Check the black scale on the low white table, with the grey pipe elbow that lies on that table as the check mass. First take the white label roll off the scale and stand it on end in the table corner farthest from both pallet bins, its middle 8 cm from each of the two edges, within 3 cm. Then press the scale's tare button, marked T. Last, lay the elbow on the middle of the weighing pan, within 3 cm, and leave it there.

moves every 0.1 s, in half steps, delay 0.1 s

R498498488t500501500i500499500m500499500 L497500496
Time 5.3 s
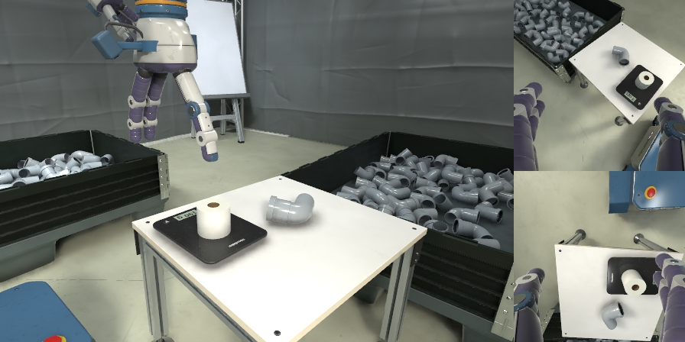C519 R476525361501600501424500565126t500425646i512574647m488574647e468422289 L432488468568573500495505400126t500575645i512426647m488426647e347397414

R497498507500504500500t500512500i500488500m500488500
R501498538504508497500
R503498571506514491500t500510499i500490499m500490499
R504498595510516488500t500502500i500499500m500499500
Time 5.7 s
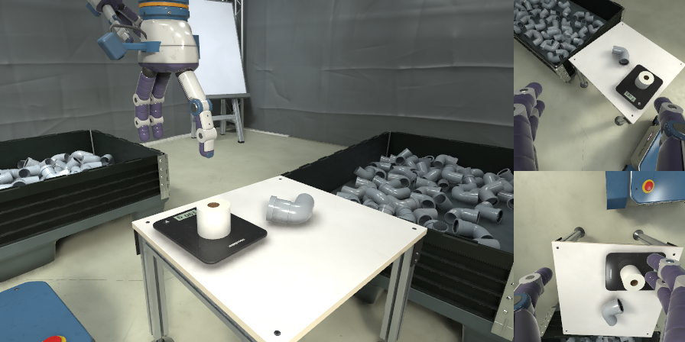C519 R476525367502600501427501568109t500436646i512562647m488562647e463412301 L432488467568573500495505400126t500575645i512426647m488426647e347397414

R505496609513518485500t500512502i500491502m500491502
R505496613517518484500t500499500i500499500m500499500
R505496611518518486500t500500499
R503496603516518489500t500506500i500494500m500494500
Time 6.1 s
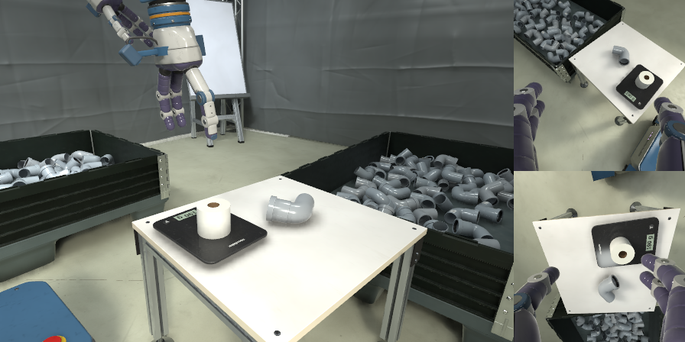C519 R477524393516598508438503579101t500440646i512558647m488558647e434400349 L432488468568573500495505400126t500575645i512426647m488426647e347397414

R499496592515516491500t500500499i500501500m500501500
R496496576513512491500t500498499i500502499m500502499
R496496552509506494500t500495499
R494496523506502499500
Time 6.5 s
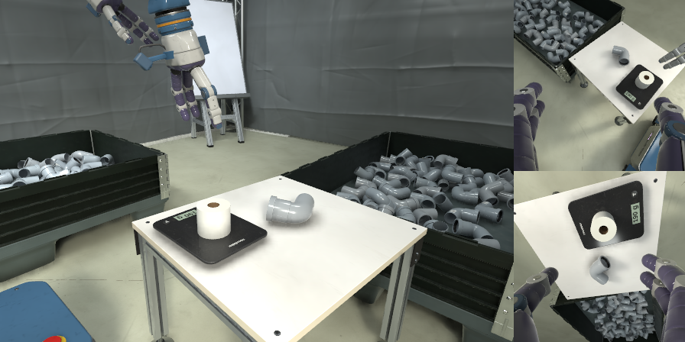C519 R478524408523596513446502584100t500441646i512558647m488558647e423404362 L432488468568573500495505400126t500575645i512426647m488426647e347397414

Ri500501500m500501500
hold
hold
hold
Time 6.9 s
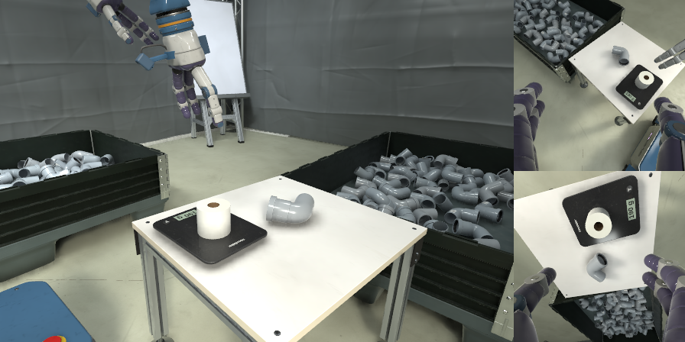C519 R478524409523596515446500584104t500439645i512560647m488560647e422405363 L432488468568573500495505400126t500575645i512426647m488426647e347397414

hold
R493496497
R491496498
hold
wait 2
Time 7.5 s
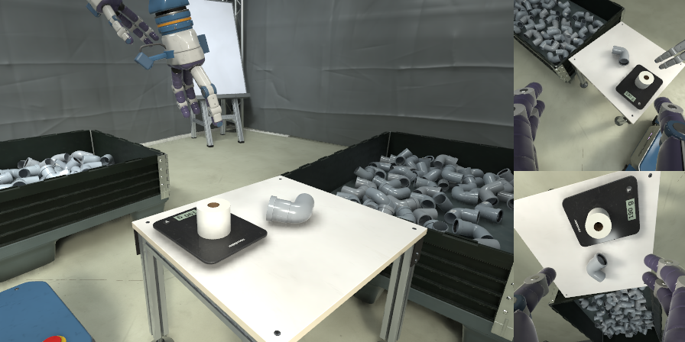C519 R478523409523596515446500584104t500439645i512560647m488560647e422405363 L432488468568573500495505400126t500575645i512426647m488426647e347397414

R494502499 L500502498
R494512499e524530518 L500510498e523528526
R494526499e523544516 L498524498e521542526
R496538499e523556516 L497536496e521554526
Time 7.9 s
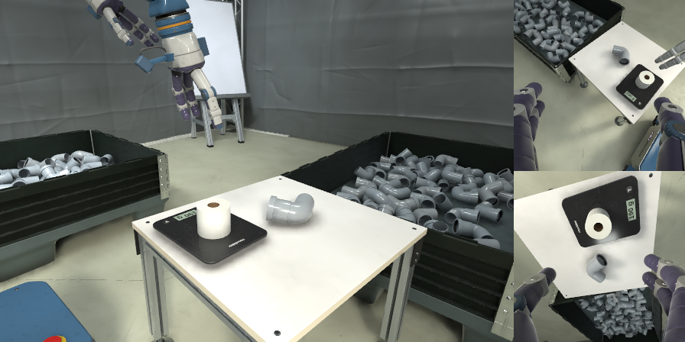C519 R478525409523596515446500584104t500439645i512560647m488560647e422406364 L432490468568573500495505400126t500575645i512426647m488426647e347398414

R496546499e526560517 L499546496e524560528
R494550499e526564521 L499552496e526562530
R494548499e524562520 L498548498e524560528
R494540499e521558516 L498540498e521558526
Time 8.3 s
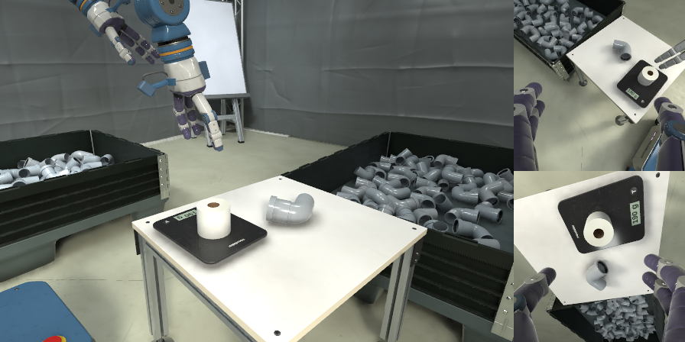C519 R478536409523596514446500584104t500439645i512560647m488560647e423415364 L432500468568573500495505400126t500575645i512426647m488426647e348407415

R494540499e521558514 L497540496e521558524
R496538499e521558514 L499540496e521558524
R496540499e521558514 L500540498e521558524
R494540499e521558514 L500540498e521558524
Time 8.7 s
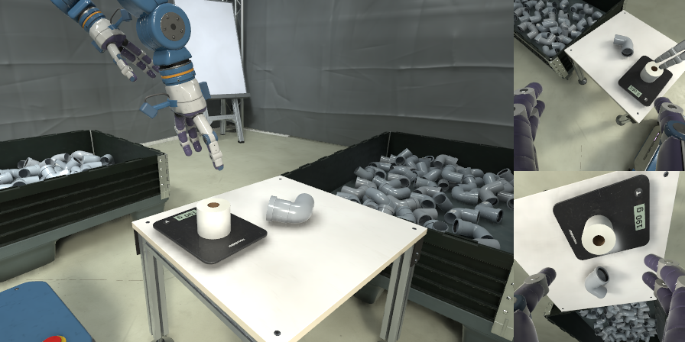C519 R478545409523596514446500584104t500439645i512560647m488560647e423424364 L432509468568573500495505400126t500575645i512426647m488426647e348416415

R494542499e521560516 L498542498e521558524
R496542499e521558516 L497540496e521558524
R496540499e521558514 L499540496e521558523
R496540499e519558515 L500542498e521558524
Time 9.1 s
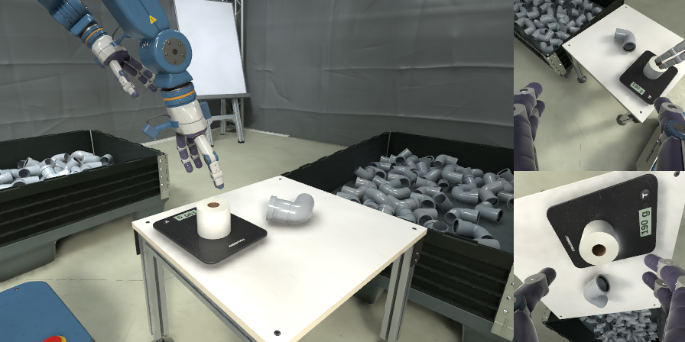C519 R478555409523596514446500584104t500439645i512560647m488560647e423436364 L432519468568573500495505400126t500575645i512426647m488426647e348427415

R494540499e519558515 L498542498e519558525
R494536501e517556513 L498536498e516556521
R496524499e514548510 L499524496e516550517
R496514499e516536511 L499512496e516536519
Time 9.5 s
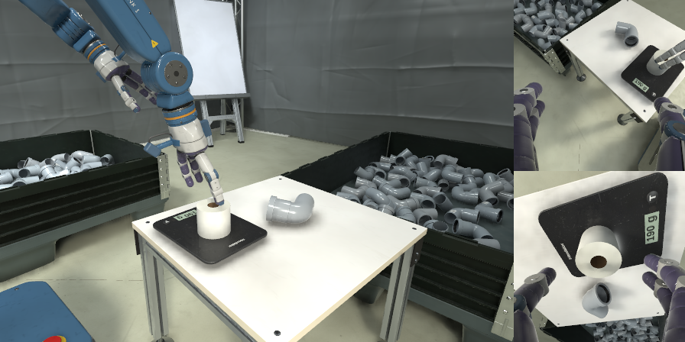C519 R478562409523596515446500584104t500439645i512560647m488560647e423443364 L432527468568573500495505400126t500575645i512426647m488426647e348434415

hold
hold
hold
hold
R496502499t500502500i500499500m500499500
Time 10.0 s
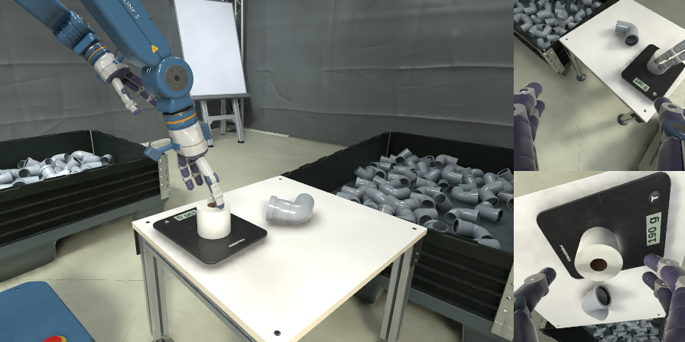C519 R478563409523596515446500584104t500439645i512560647m488560647e422445364 L432528468568573500495505400126t500575645i512426647m488426647e348437415

R498520502t500513500i500488500m500488500
R503542507
R508552509i500488500m500488500
R507552507t500504500i500488500m500488500
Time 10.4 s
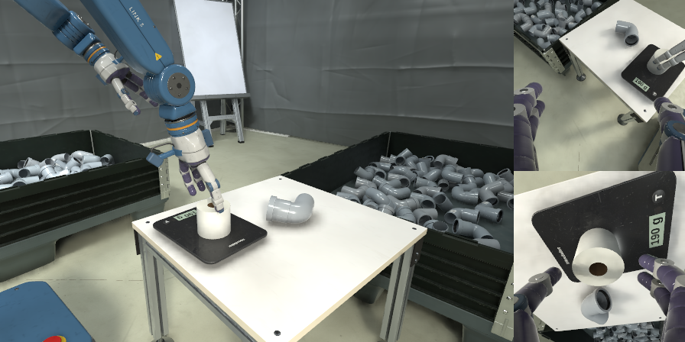C519 R479568410523596514446500584086t500448646i512552647m488552647e425448366 L432528467568573500495505400126t500575645i512426647m488426647e348437415

R505542505t500503500i500488500m500488500
R503532504t500504500i500495500m500495500
R498516502t500507500i500495500m500495500
R496504501t500509500
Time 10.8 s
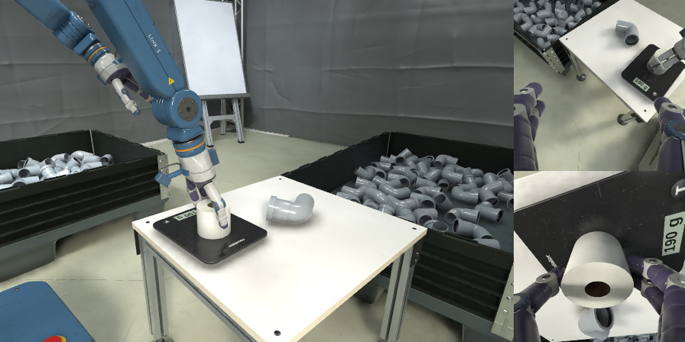C519 R481578411523596514446500584069t500453645i512540647m488539647e432453370 L432528467568573500495505400126t500575645i512426647m488426647e348437415

Rt500502500i500495499m500495499
Rt500508500i500490499m500490499
Rt500514499i500485498m500486498
Ri500487498m500488498
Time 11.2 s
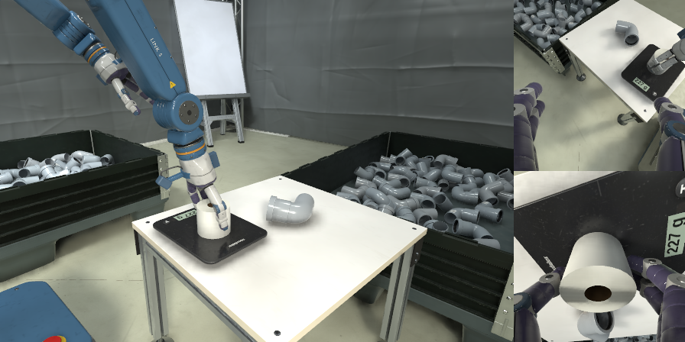C519 R481578412523596514446500584066t500455646i512538646m488538646e433454371 L432528467568573500495505400126t500575645i512426647m488426647e348437415

R496496499t500518498i500485498m500486498
R496482499
R498464498
R502454491
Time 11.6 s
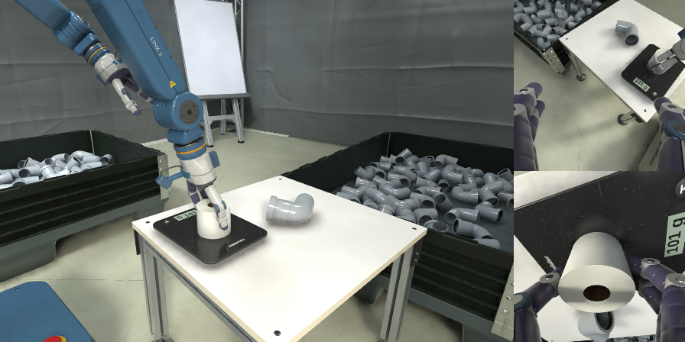C519 R481576412523596514446500584064t500455646i512537647m488536646e432452369 L432528468568573500495505400126t500575645i512426647m488426647e348437415

R507458482
R506474487
R501488494
hold
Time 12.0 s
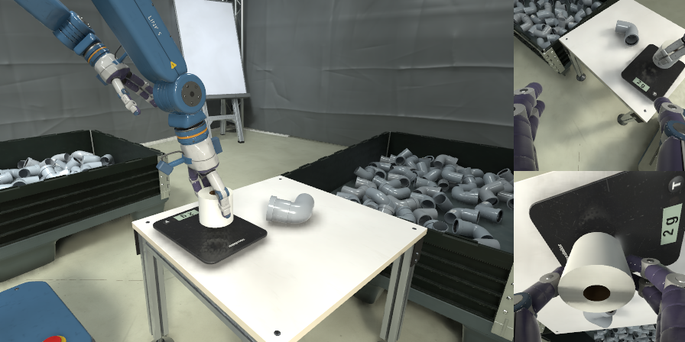C519 R483570409523596515446500584064t500455646i512537647m488536646e432448364 L432528467568573500495505400126t500575645i512426647m488426647e348437415

hold
R514496475500510500500
R531496449500518500500
R547498428500526500500
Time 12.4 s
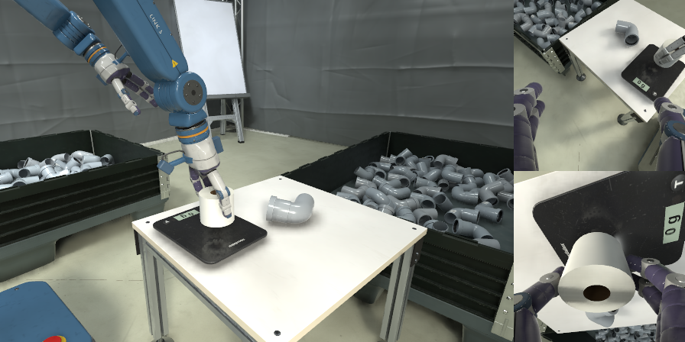C519 R484570407523596514449500586064t500455646i512537647m488536646e434448362 L432528468568573500495504400126t500575645i512426647m488426647e348437415

R557498414500530498500
R564498406500534498500
R565498404498534498500
R564502406497534496500
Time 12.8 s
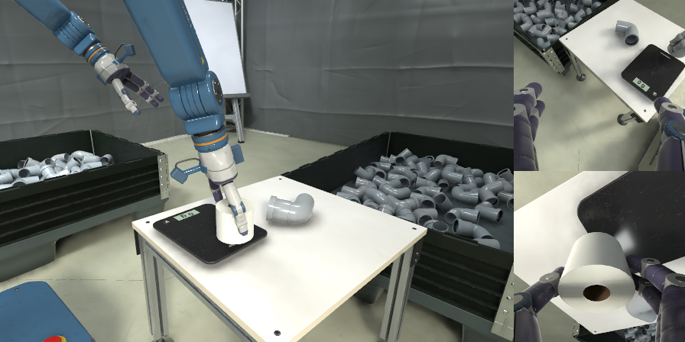C519 R496570391524596510467499594064t500455646i512537647m488536646e454447342 L432528468568573500495504400126t500575645i512426647m488426647e348437415

R560508409497532496500
R550520421498524498500
R540532433498516498500
R525540452498510498500
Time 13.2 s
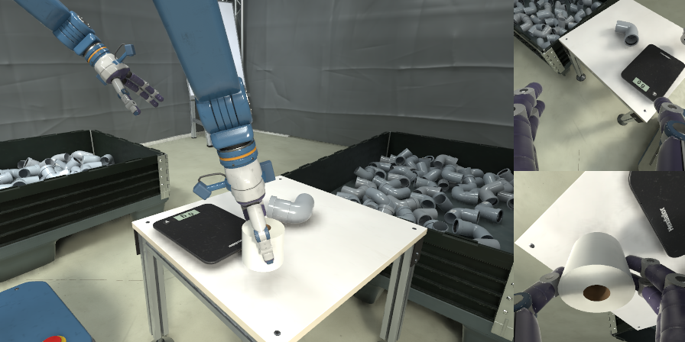C519 R509572374526596505487499599064t500455646i512537647m488536646e470457317 L432528467568573500495505400126t500575645i512426647m488426647e348437415

R513542471
R505536483
R498526490
R497512493
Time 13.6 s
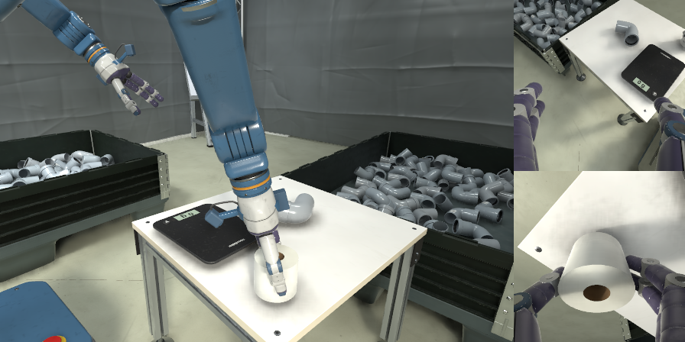C519 R513581368526596503491500600064t500455646i512537647m488536646e476465312 L432528468568573500495505400126t500575645i512426647m488426647e348437415

R497502494
hold
hold
R497500494t500509499i500493499m500493499
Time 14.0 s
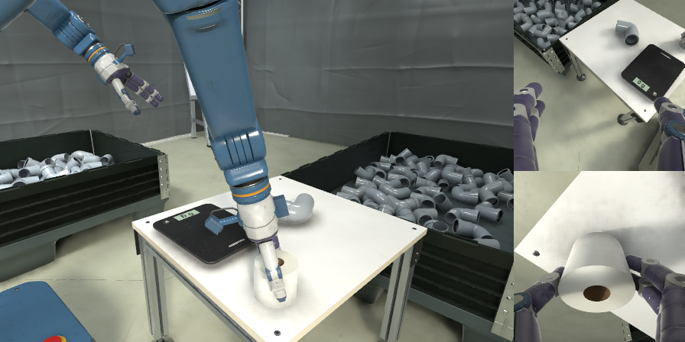C519 R513583368527596502491500600064t500455646i512537647m488536646e477465313 L432528467568573500495505400126t500575645i512426647m488426647e348437415

Rt500501500i500499500m500499500
Rt500498500i500502500m500502500
Rt500496500i500504500m500504500
Rt500496500i500504500m500504500
hold
Rt500501500i500505500m500506500
Rt500503500
hold
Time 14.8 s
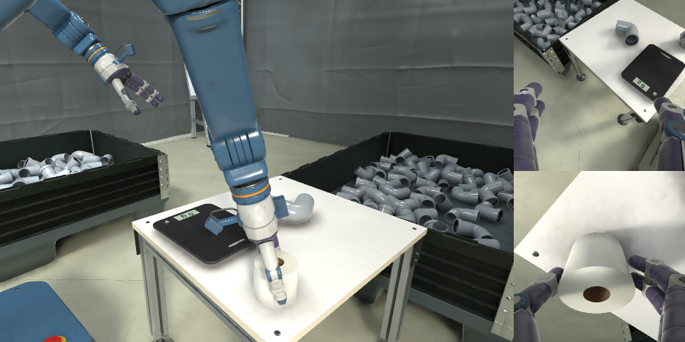C519 R513583368527596503491500600075t500451646i512543647m488543647e477466313 L432528467568573500495505400126t500575645i512426647m488426647e348437415

hold
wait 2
R498498492
R500498492
hold
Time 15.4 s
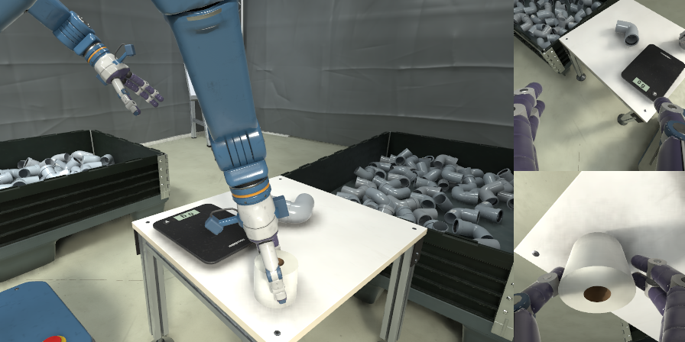C519 R513583367527596503491500600075t500453646i512545647m488545647e477466313 L432528467568573500495505400126t500575645i512426647m488426647e348437415

hold
hold
R488470492t500494500i500507500m500507500
R479442496500502500500
R463426511505510507500
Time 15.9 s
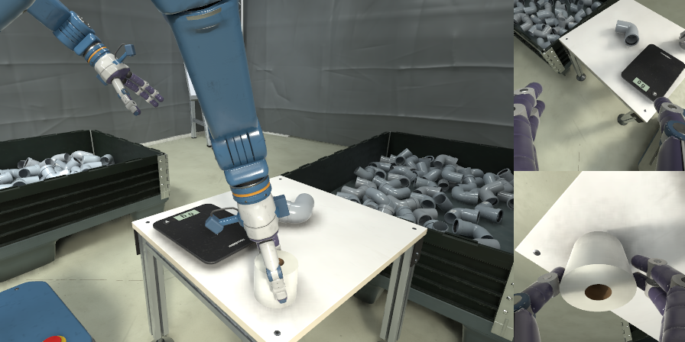C519 R512579367527596503491500600080t500451646i512548647m488548647e475463309 L432528468568573500495505400126t500575645i512426647m488426647e348437415

R451428530509520515500
R441450552512526518500
R434476572514528520500
R433492584514528522500
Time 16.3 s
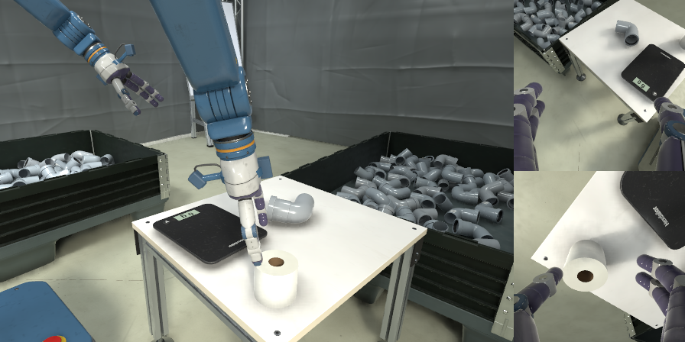C519 R503567374520598505504494600087t500447646i512552647m488552647e467453315 L432528467568573500495505400126t500575645i512426647m488426647e348437415

R433500588516528521500
R432504590518528521500
R431504588518528521500 L498498498
R431504588518528521500
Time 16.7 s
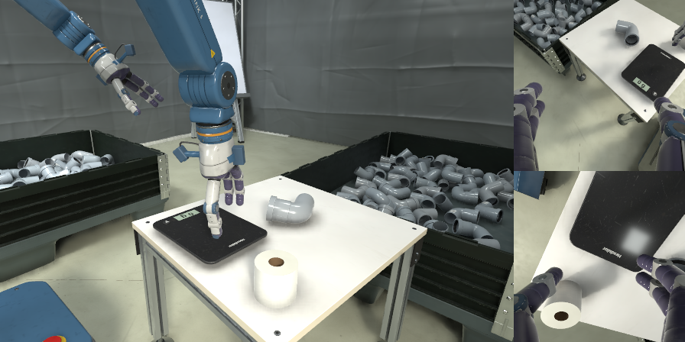C519 R489567393508599512526487596087t500447646i512552647m488552647e453446340 L432528467568573500495505400126t500575645i512426647m488426647e348437414

R434504590518528521500
R432506590519528523500
R433506588519528523500
R436512581516524519500
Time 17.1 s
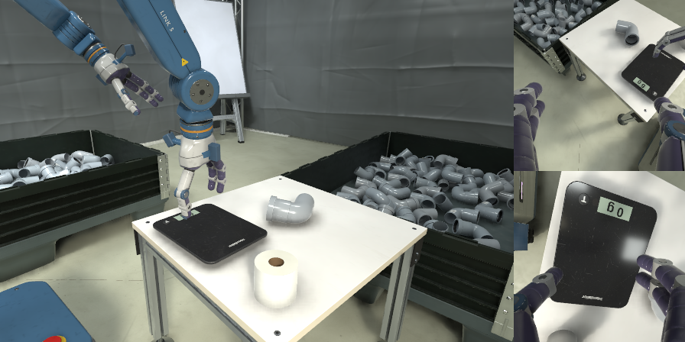C519 R474568412497598522547482586087t500447646i512552647m488552647e439447359 L432528468568573500495505400126t500575645i512426647m488426647e347437415

R441518574513518516500
R457528551508510511500
R475534527
R486526513
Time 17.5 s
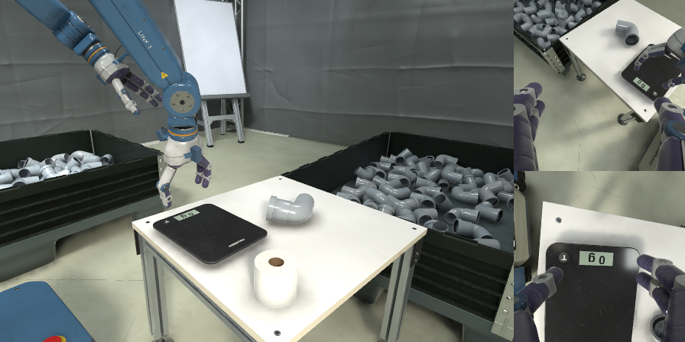C519 R463571427491595530561481577087t500447646i512552647m488552647e428453371 L432528468568573500495505400126t500575645i512426647m488426647e347437415

hold
hold
R497498496502500500500
hold
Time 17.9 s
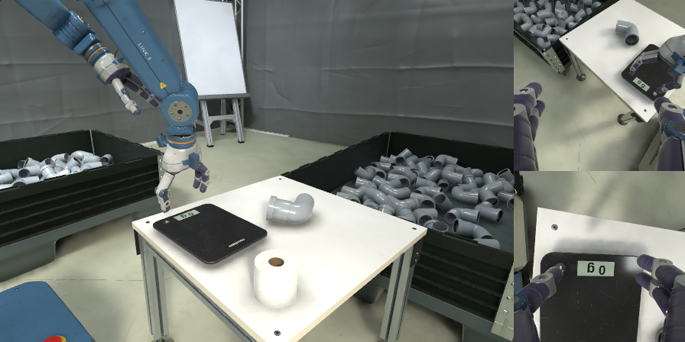C519 R462575429490595530561481577087t500447646i512552647m488552647e429455374 L432528468568573500495505400126t500575645i512426647m488426647e347437415

hold
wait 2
R496500499
R494500499
hold
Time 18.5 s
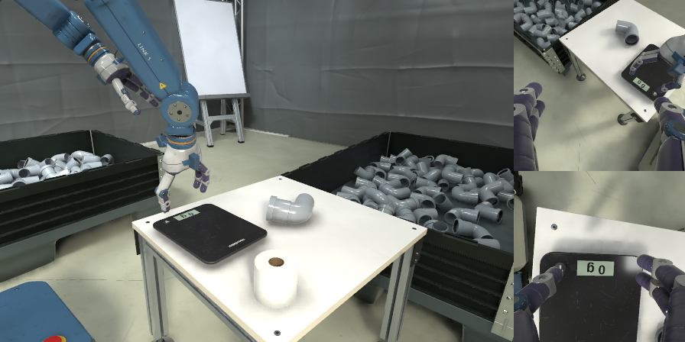C519 R462575429491595531561481577087t500447646i512552647m488552647e428455374 L432528468568573500495505400126t500575645i512426647m488426647e347437415

hold
hold
R498512498
R498524498
R496528499
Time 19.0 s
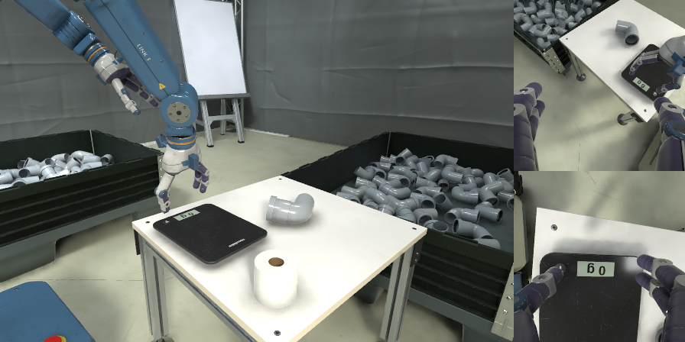C519 R462577429491595531561481577087t500447646i512552647m488552647e430457375 L432528468568573500495505400126t500575645i512426647m488426647e347437415

R495526497
R495520497
R495514497
R495510497
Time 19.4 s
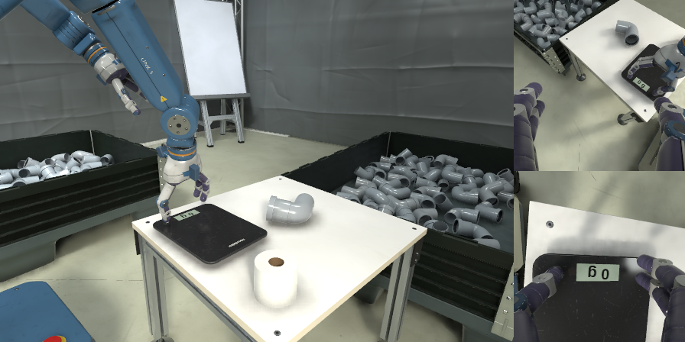C519 R462581429491595531561481577087t500447645i512552647m488552647e431459377 L432528468568573500495505400126t500575645i512426647m488426647e347437415

Rt500499500
hold
Rt500498500
R498504498t500494501i500503500m500503500
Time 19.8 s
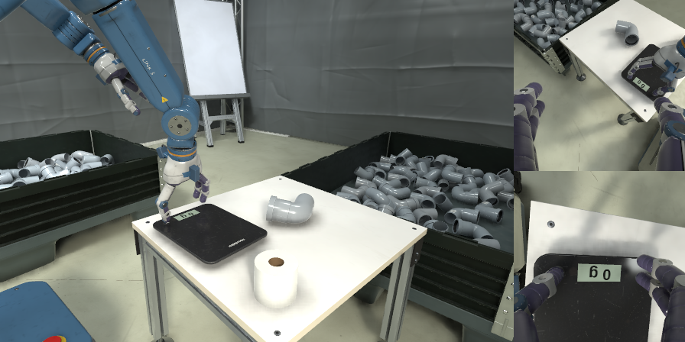C519 R462581429490595530561482577086t500449645i512552647m488552647e432459377 L432528467568573500495505400126t500575645i512426647m488426647e347437415

R502486500503494495500
R510466498502488491500t500493501m500502500
R528456497501480484500t500495500
R546460495498472480500t500500499
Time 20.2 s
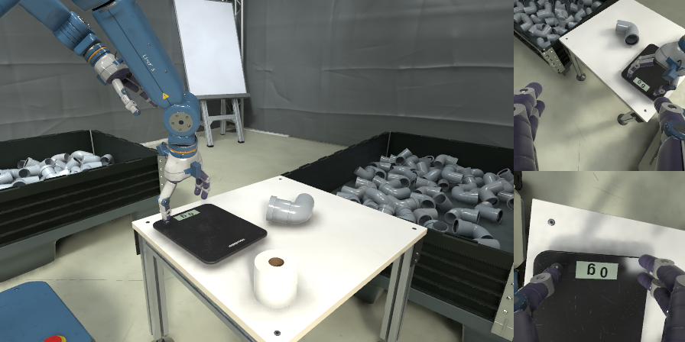C519 R463578429491595530557480580094t500443646i512554647m488554647e431457375 L432528468568573500495505400126t500575645i512426647m488426647e347437415

R558472497498468480500t500502500
R562482496498468478500
R564486496498468478500
R564486496498468478500t500501500
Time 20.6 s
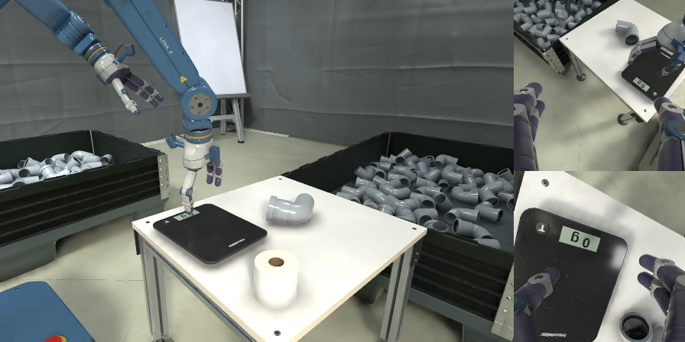C519 R477572429500596528532474591093t500444646i512554647m488554647e439455369 L432528468568573500495505400126t500575645i512426647m488426647e347437415

R568488493497466476500
R564490494495468476500
R564490494496468478500
R564490496498468478500
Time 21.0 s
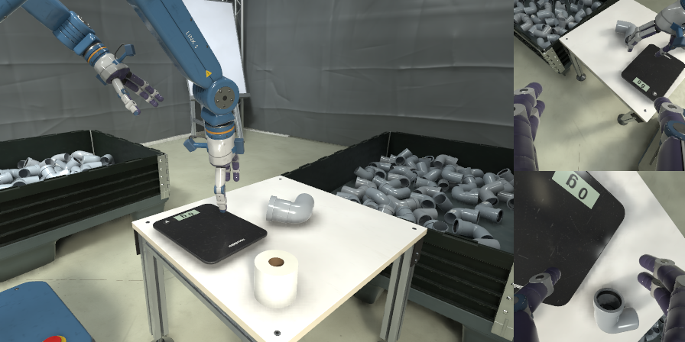C519 R490570428507596527508473596093t500444646i512554647m488554647e445456366 L432528468568573500495505400126t500575645i512426647m488426647e347437415

R566488495498468478500
R566488495497468476500
R564490494496468478500
R564490494496468478500
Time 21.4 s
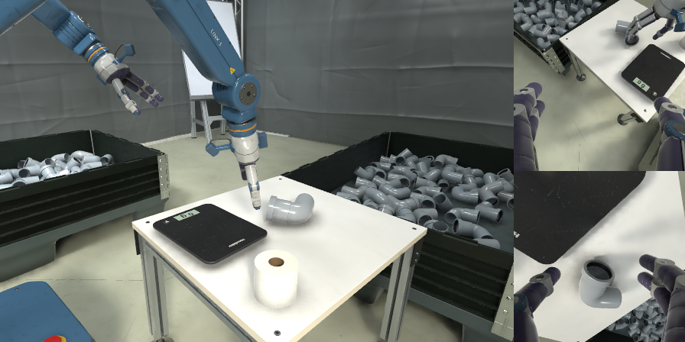C519 R504568427515595528481475595092t500445646i512554647m488554647e453458362 L432528468568573500495505400126t500575645i512426647m488426647e347437415

R562492494498470478500
R560494495498474480500
R555504500500484488500
R547512501
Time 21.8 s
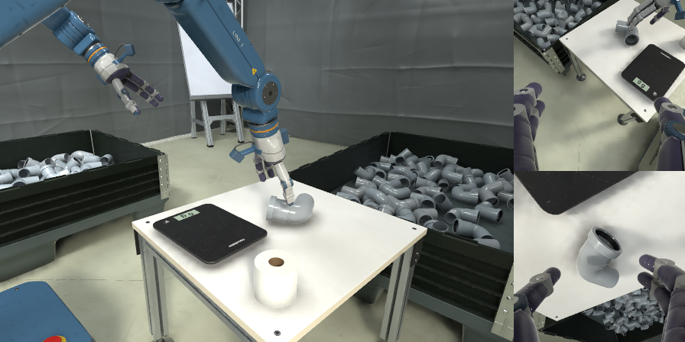C519 R520567426523592530455483588092t500445646i512554647m488554647e461463359 L432528468568573500495505400126t500575645i512426647m488426647e347437415

R527510501
R508502498500502498500
hold
hold
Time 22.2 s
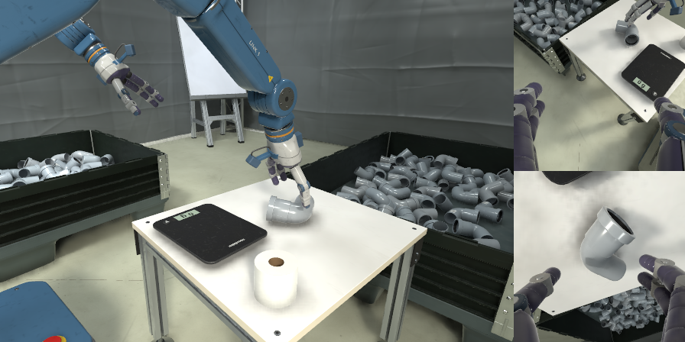C519 R525569427524592530454483587092t500445646i512554647m488554647e464466360 L432528468568573500495505400126t500575645i512426647m488426647e347437415

R503522507t500505500i500494500m500494500
R511546514t500511500i500488500m500488500
R514562518t500511500i500488500m500488500
R514560518t500508500i500488500m500488500
